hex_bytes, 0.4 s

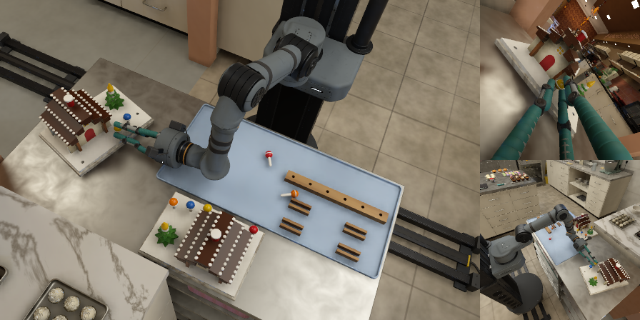R -258 949 664, -90 14 41, -13 -99 5, 23. Base. Camera 1008, 7 85 52, 100 -8 0

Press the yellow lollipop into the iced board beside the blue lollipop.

7FF8047FD800800800BDE800800800
